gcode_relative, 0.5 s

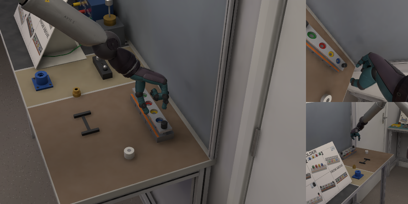R 719 -80 134, 4 -41 -91, 99 10 0, 25, tips 15 19 124, 15 74 125, 6 44 74, -10 41 64, -22 40 59. Base. Camera 392 -1077 1021, 24 73 -64, 96 -30 1

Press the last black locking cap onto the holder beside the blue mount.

G91 G1 X-30.7 Y-4.0 Z12.3 A17.2 B1.8 C0.2 S24.4
M100 (ring) 0.0 -1.0 0.5
M100 (little) 0.4 -0.5 0.9
